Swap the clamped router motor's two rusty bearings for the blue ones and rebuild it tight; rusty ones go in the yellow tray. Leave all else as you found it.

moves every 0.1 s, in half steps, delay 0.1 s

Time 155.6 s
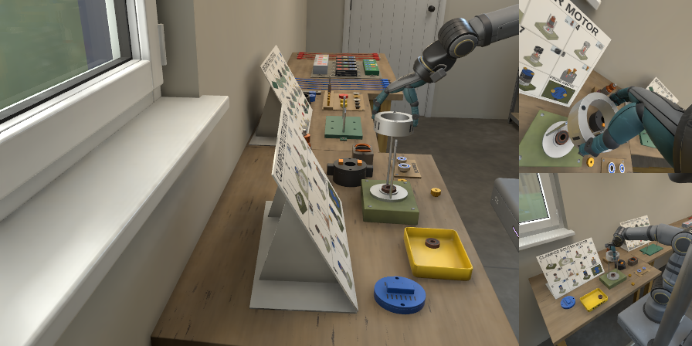C524 R575588519500600500417500556081t516494604i518590602m502589605e675527507

R467490566
R452494594500496500500
R442502614
R439512624
R440520625501498502500
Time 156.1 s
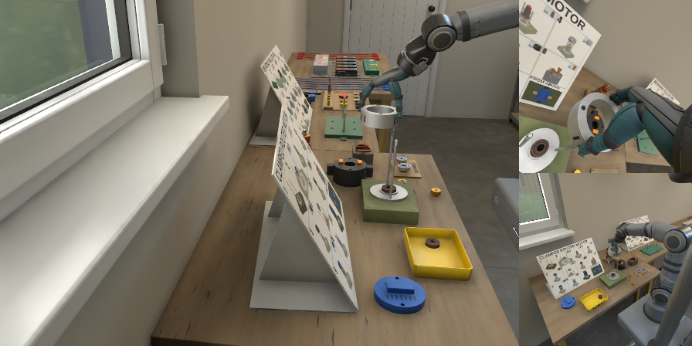C524 R569587530500600499416501555081t516494604i518590602m502589605e666527506

R440528625
R442536624501498502500
R441546622
R444558617501498502500
R447568610
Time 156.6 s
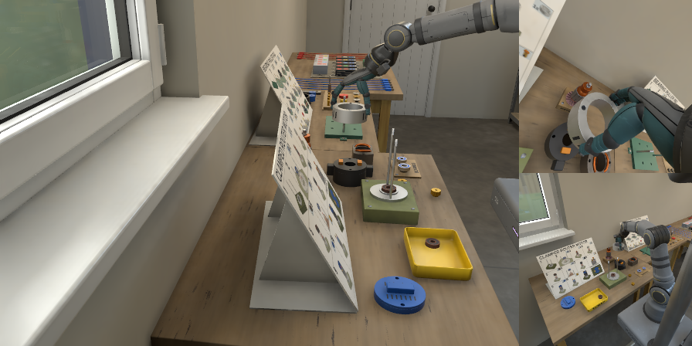C524 R555594559500600500415501553081t516494604i518590602m502589605e644532507

R451580603501498502500e418568560
R456592592
R462606577500498500500
R470616564
R477616546
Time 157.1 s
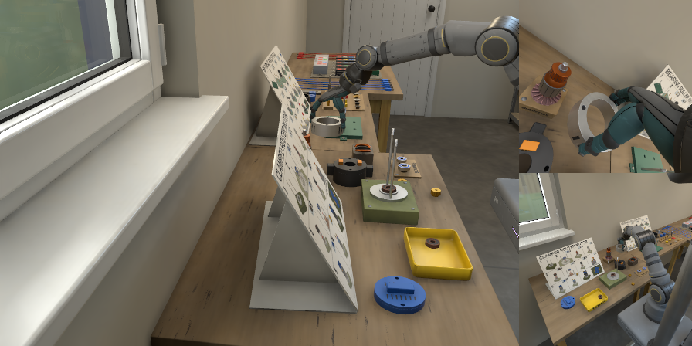C524 R544612581501600500415501552081t516494604i518590602m502589605e626547520

R485608531500498503500
R492590516
R498572507
R500550503
R500536500
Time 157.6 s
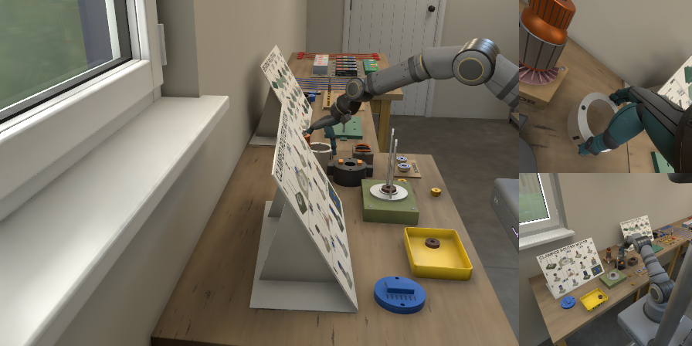C524 R541634588500600500414500551081t516494604i518590602m502589605e620559529

R500518500
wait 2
R502500499
hold
R502502499t499519501i499487503m501488501
R500500500t500506501i500496501m500496501
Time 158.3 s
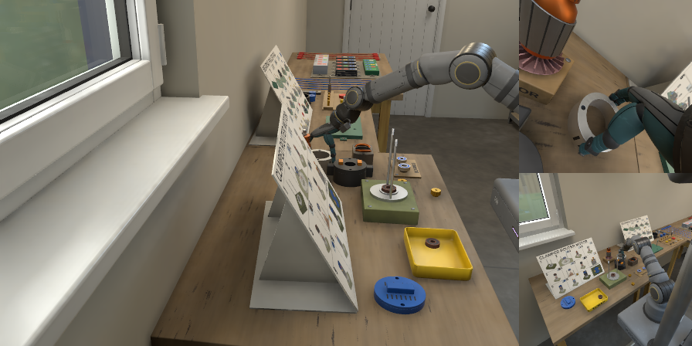C524 R541639588500600500414500551081t516494604i518590602m502589605e619561530

R500500500t500499500i500500499m500500501
Rt500498500i500500499m500501500
R500496500t500498500i500501500
R500484500t500499500i500502499m500501499
R500472500t499495498i500506496m500505497
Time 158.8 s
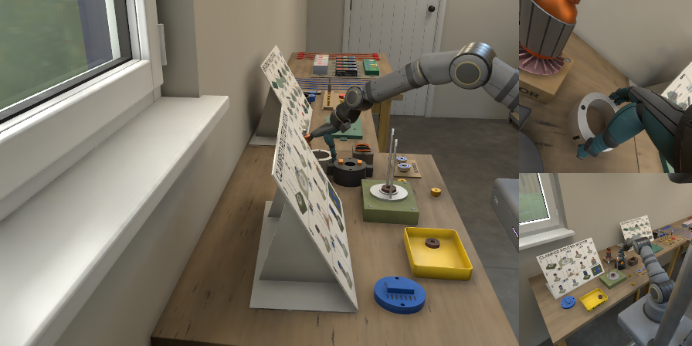C524 R541639588500600500414500551081t516491604i518593601m502591605e619561530

R500464500t498489495i500510494m501507496
R500466500t497491495m501505497
R501474502t498495497i500504498m501502499
Rt499499499i500500501m501500500
Ri500498502
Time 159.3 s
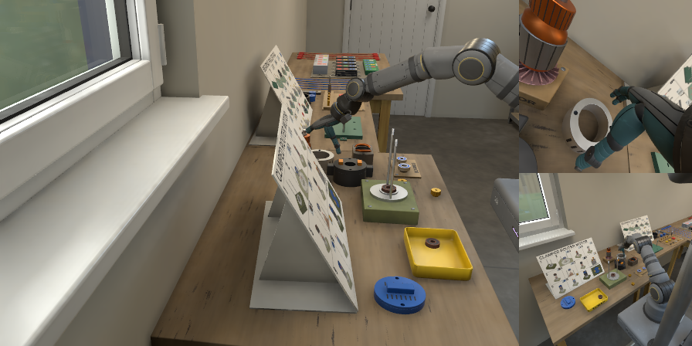C524 R541632588500600500414500551081t513482599i518603595m503598601e620558529

Ri500496503
Ri500496503
Rt499501500i499496502
Rt500501501i499496502m500494501
Rt500503502i497495503m500473499
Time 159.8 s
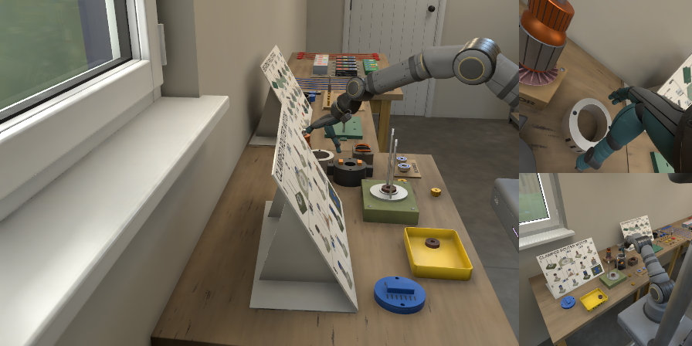C524 R541632588500600500414500551081t513482599i518597599m503597601e620558529

Rt501505504i496494504m500451484
Rt499507503i496494503m501450467
Ri498495502m502469468
Rt500504501i499497501
hold
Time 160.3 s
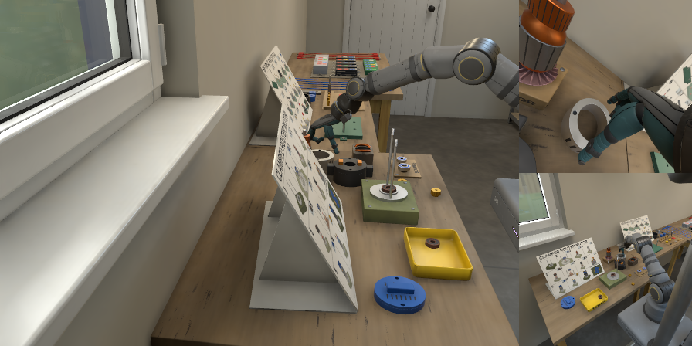C524 R541632588500600500414500551063t513488602i513590603m505538570e620558529

Rm501499494
hold
Rm500500497
hold
Rt500503501i500496501
R500484497t500508501i500489497
R502464493t500510498i500484490
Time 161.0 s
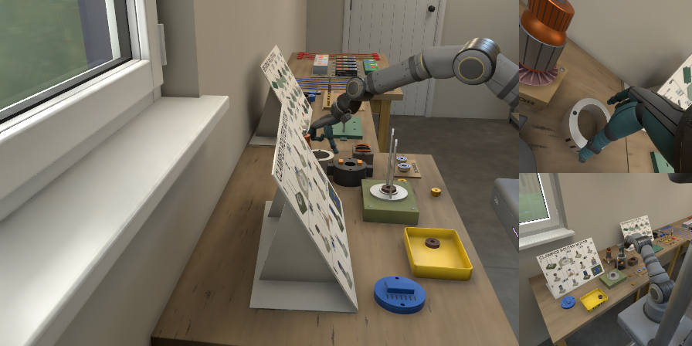C524 R541632588500600500414500551060t513490603i513588604m505537563e620558529

R511436477500502500500t500511494i500486487
R521418455t500509493i500495493
R533408434t499504493i500497496
R542408418500502500500
R546414410t503494490
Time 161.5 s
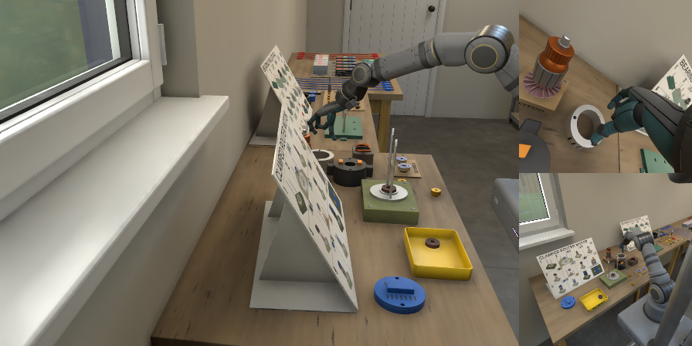C524 R543621583499600500415499552030t508511603i513570593m505538562e625548522

R548420406499502498500t499496491
R550426402t500501494
R551432401499502498500t500504495
R553438397t500502500i500497499
R554444394499502498500t500498501i499500500
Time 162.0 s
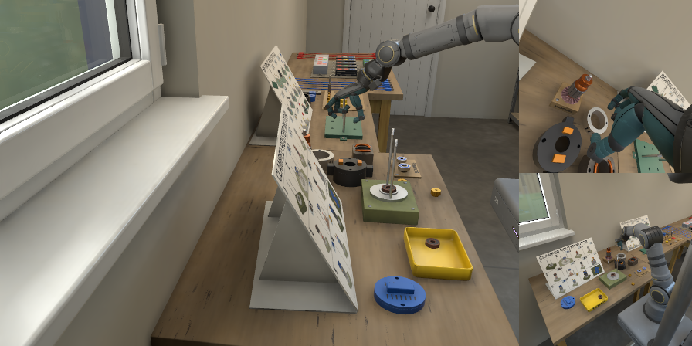C524 R554602561499600500415499553031t513509592i513568591m505537562e641534508

R554452391t500500499i500501500
R556462387499502498500t500502498
R556478387
R555496388500502497500
R549522400
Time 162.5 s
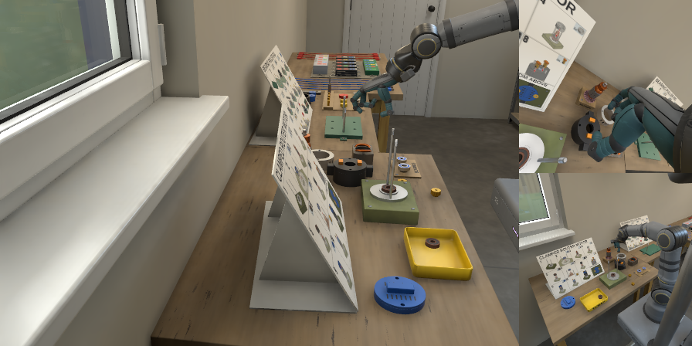C524 R566592537499600500416500554030t513510591i513568591m505537562e664527506

R540548416502504499500
R529578442
R517602463
R509620481
R502628493
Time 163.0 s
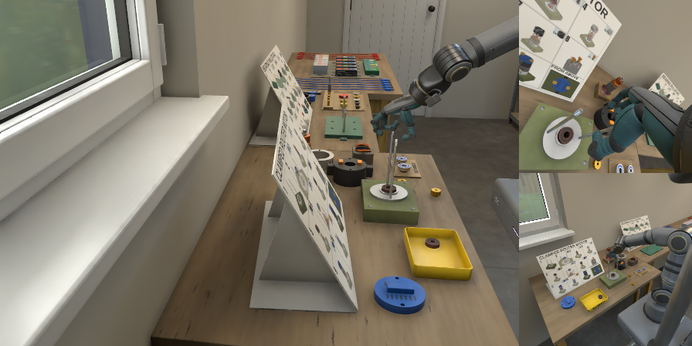C524 R575604520500600501417499556029t513511591i513568591m505537562e670527506

R500622500
R500608500
R500588500
R502568499e446512473
R500542500
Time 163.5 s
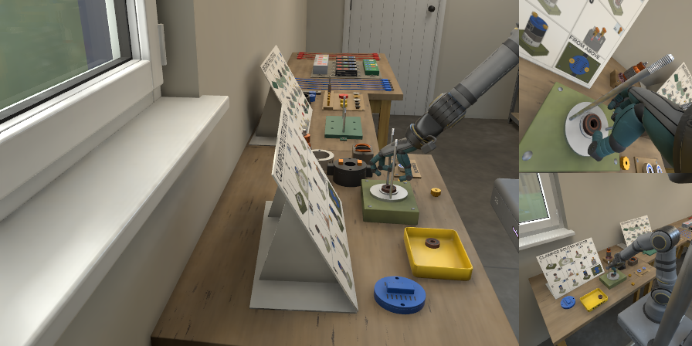C524 R575629519500600501417500556029t513511591i513568591m505537562e655528501

R501520502
R500506503
hold
hold
hold
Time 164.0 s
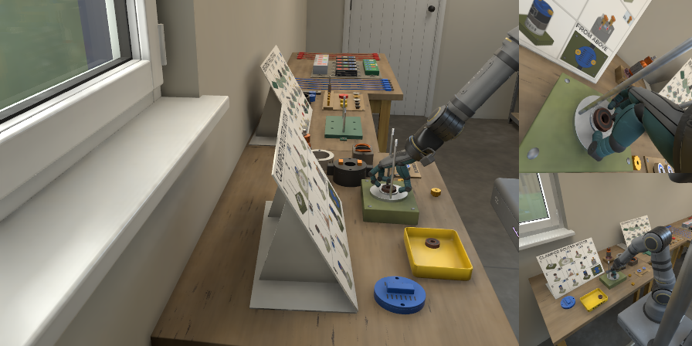C524 R575634519500600500417500556029t513511591i513568591m505537562e650530498

hold
Rt500505499i500496500
Rt501506499i501495500
Rt501505500i501495500
Ri501495500
Ri500495500
Rt500501500i500495500
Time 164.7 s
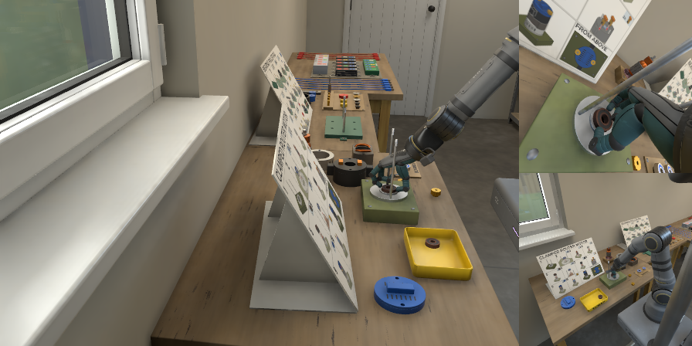C524 R575634519500600500417500556021t514516591i514563591m505537562e651530498

Rt500502500i500501500
Rt500505498i501493497m500500499
Rt501517494i503482491m500500497
Rt503526488i506474484
Rt503525489i506475485m500500497
R500498500t503523490i505476487m500500497
R500496500t503526488i506474485
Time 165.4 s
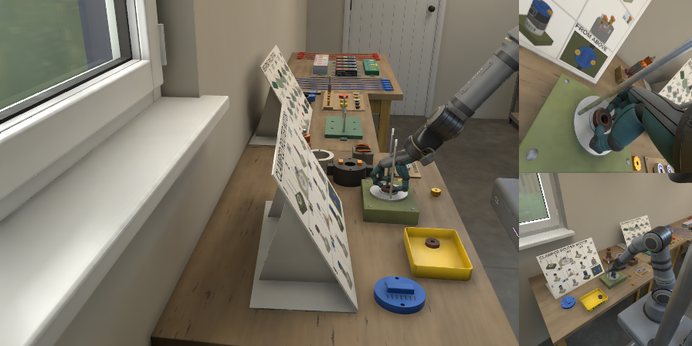C524 R575634519500600500417500556018t514518590i514560591m505537559e651530498

R498494501t503528486i506472482m500500497
R498494501t503529485i506472481
R498492501t503529484m500500498
R498490501i506472480m500500498
R500490500t503529483m500500498
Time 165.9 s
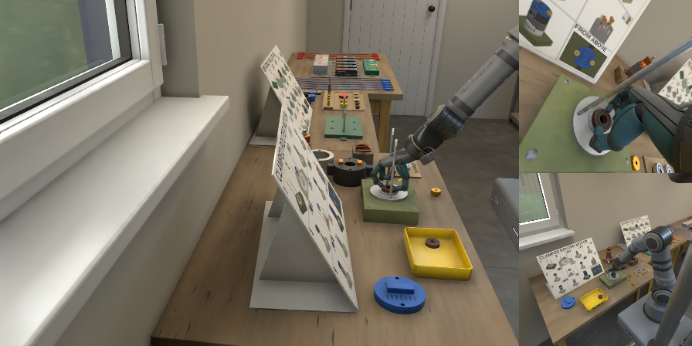C524 R575634519500600500417500556017t514518592i514560592m505537555e651529499

R500488500
R500486500t502527485i505474483m500501498
R498478501t501523487i504477486
R498458501t500519490i503481489m500500498
R500434503t500514493i502484493m500501498
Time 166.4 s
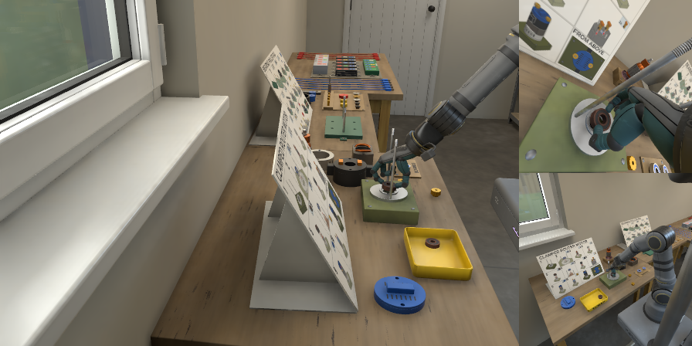C524 R575631519500600500417500556017t515519592i515559592m505538553e653529500

R500404503t500513493i503485493m500500499
R501384502m500500501
R500370500
R500366497t500516493i503484492
R500366490499498498500t501519491i504481490
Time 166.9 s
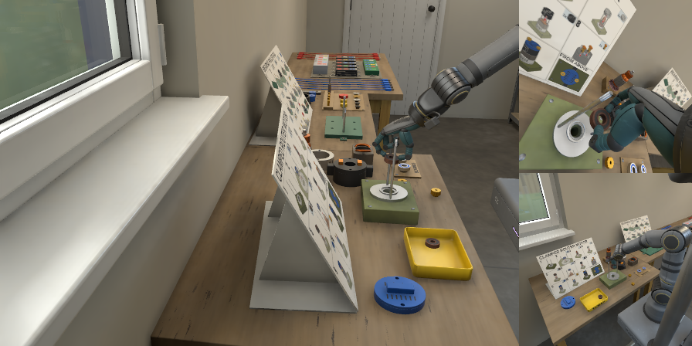C524 R575611519500600501417499556018t515518591i514559592m505538552e667527505

R504372478499496498500t501522490i504478488
R507386458499490498500t502525488i501476485
R510408439500484500500t504527485i498475482
R513440416500478500500t505529484i504473481e520504517
R516472399500474500500t504529483
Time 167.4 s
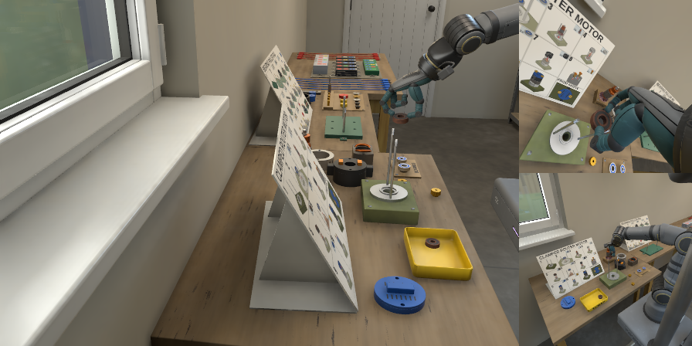C524 R576584513500600500414500552018t514518592i515559592m505538552e677527509

R516506387500468500500
R518532383500462500500t503530482
R517554384500458500500t502527484i505475484
R519570390499456498500t503529482i506474482
R516582397499454498500
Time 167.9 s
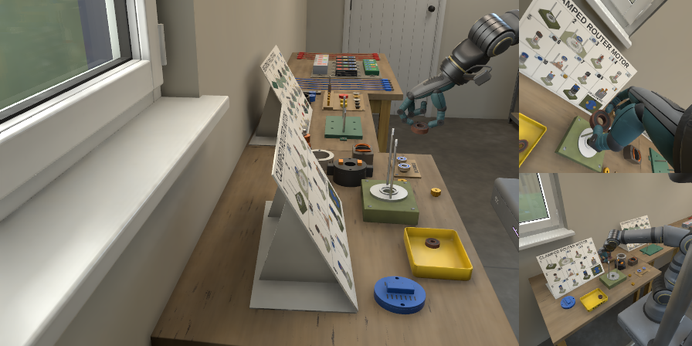C524 R580585489500600501404499529018t515518593i514559592m505538552e679528511

R515590405499452498500t502529481
R514596411497450500500
R513604419497446500500
R511610427498442501500
R509606441498442501500
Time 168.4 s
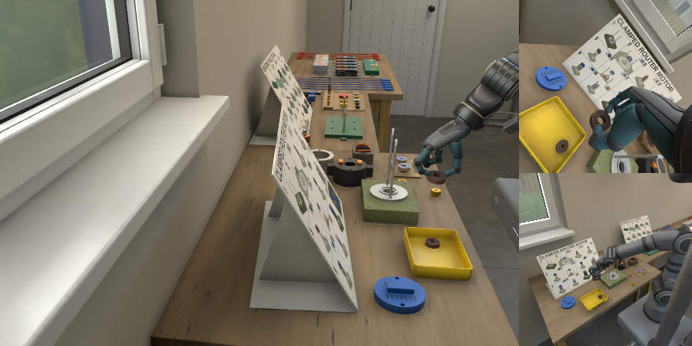C524 R583605467500600500400500493017t516519593i514559592m505538552e672527507

R506584461498454501500
R505558479497466500500
R500540490500476500500
R501534494500478500500t501527483i506475484
R500532493500480500500t500523486i505478487m500500499
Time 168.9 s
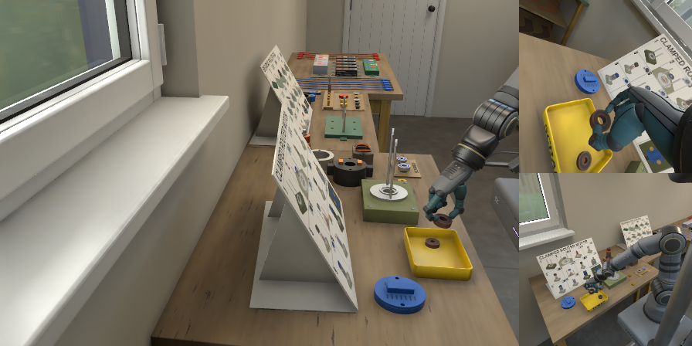C524 R585622458500600500408500461017t516519593i514559592m505538552e663527499

R501532494500480500500t499519489i504481491m500501498
R499534496500480500500t498514491i503485493
R500538497498478501500i501486494m501500500e464508494
R499540498498478501500t500513493e460510499
R499534498498482501500e464510502
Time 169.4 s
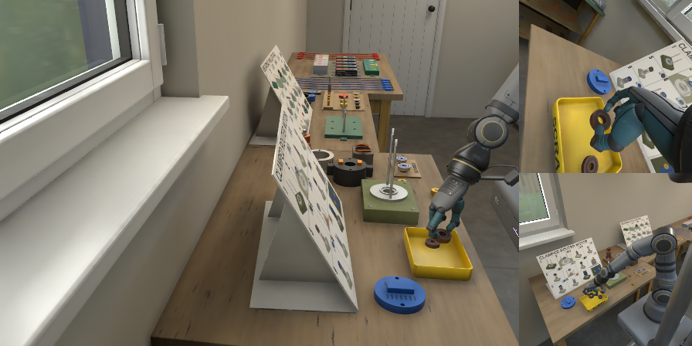C524 R585629457501600501414501449017t514519592i517560593m505539551e657528497

Ri502484492m500500501
hold
hold
hold
R500502500
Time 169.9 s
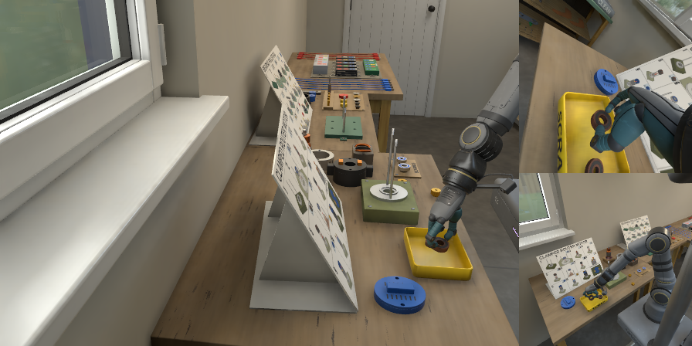C524 R585634457500600500419500442018t513519591i514560593m506538552e652529497

R500514500
R499530498
R497538500
R496540498
R497532500t502512495
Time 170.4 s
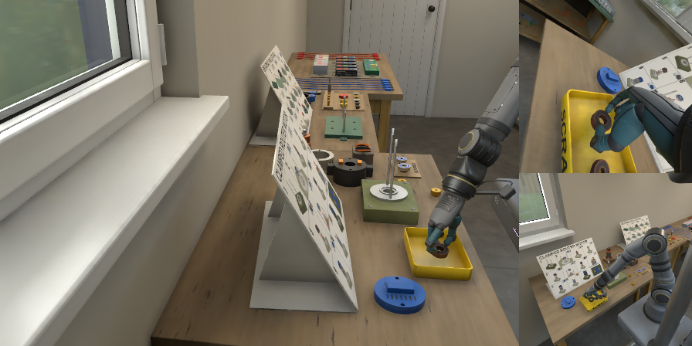C524 R585638456500600500419500441018t513519591i514560593m506538552e649530494

R498524501
hold
R500506503
hold
hold
